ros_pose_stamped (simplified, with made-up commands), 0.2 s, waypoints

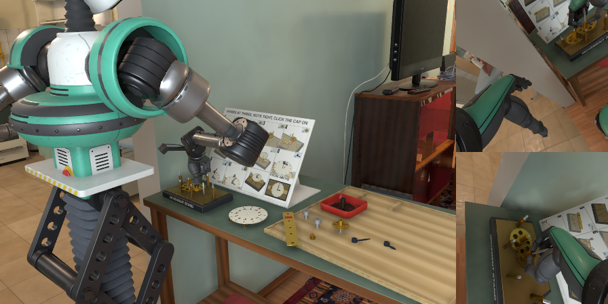R 412 110 875, 6 -5 -100, 67 74 0, 3, tips 18 33 107, 18 57 108, 7 45 62, -10 43 56, -22 42 51. L 229 381 941, 0 1 -100, -100 0 0, 96, tips 15 12 123, 21 -106 124, 4 -106 125, -13 -107 122, -28 -104 102. Base. Camera -470 -890 1390, 69 66 -29, 68 -73 -5
right_pose: {position: {x: 0.4121, y: 0.1098, z: 0.8746}, orientation: {x: 0.361, y: 0.932, z: -0.012, w: 0.035}}
right_gripper: {position: 0.0032}
right_thumb: {thumb_x: 0.0184, thumb_y: 0.0330, thumb_z: 0.1067}
right_index: {index_x: 0.0184, index_y: 0.0573, index_z: 0.1081}
right_middle: {middle_x: 0.0066, middle_y: 0.0450, middle_z: 0.0619}
right_ring: {ring_x: -0.0099, ring_y: 0.0428, ring_z: 0.0560}
right_little: {little_x: -0.0219, little_y: 0.0420, little_z: 0.0506}
left_pose: {position: {x: 0.2291, y: 0.3814, z: 0.9414}, orientation: {x: -0.708, y: 0.706, z: 0.002, w: 0.002}}
left_gripper: {position: 0.0960}
left_thumb: {thumb_x: 0.0150, thumb_y: 0.0120, thumb_z: 0.1231}
left_index: {index_x: 0.0211, index_y: -0.1057, index_z: 0.1242}
left_middle: {middle_x: 0.0040, middle_y: -0.1062, middle_z: 0.1253}
left_ring: {ring_x: -0.0126, ring_y: -0.1069, ring_z: 0.1215}
left_little: {little_x: -0.0282, little_y: -0.1044, little_z: 0.1022}
base: {forward: 0.0000, left: 0.0000, turn_left: 0.000}

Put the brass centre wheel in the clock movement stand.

right_pose: {position: {x: 0.4112, y: 0.1100, z: 0.8715}, orientation: {x: 0.364, y: 0.931, z: -0.009, w: 0.034}}
right_gripper: {position: 0.0000}
right_thumb: {thumb_x: 0.0174, thumb_y: 0.0380, thumb_z: 0.1042}
right_index: {index_x: 0.0198, index_y: 0.0519, index_z: 0.1051}
right_middle: {middle_x: 0.0068, middle_y: 0.0450, middle_z: 0.0624}
right_ring: {ring_x: -0.0100, ring_y: 0.0430, ring_z: 0.0560}
right_little: {little_x: -0.0212, little_y: 0.0411, little_z: 0.0512}
left_pose: {position: {x: 0.2294, y: 0.3813, z: 0.9413}, orientation: {x: -0.708, y: 0.707, z: 0.000, w: 0.000}}
base: {forward: -0.0001, left: 0.0000, turn_left: 0.000}
